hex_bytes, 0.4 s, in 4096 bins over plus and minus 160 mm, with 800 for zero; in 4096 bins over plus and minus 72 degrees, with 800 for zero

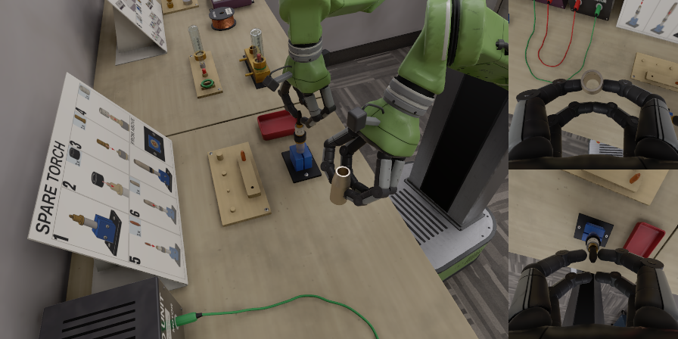R 51 496 569, 0 100 0, -54 0 84, 13, tips 18 -15 131, 18 14 131, -18 9 130, -18 -10 130. L 88 445 330, -49 83 -27, -48 1 88, 20, tips 19 17 131, 18 -20 131, -18 -5 131, -18 5 131. Base. Camera 640, -9 75 65, 99 12 0

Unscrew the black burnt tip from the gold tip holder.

85574C803800808D8DDBE80081F8018008008008008158018007EB80D800800800800800800F54800800800800800800800800800800800800800800800
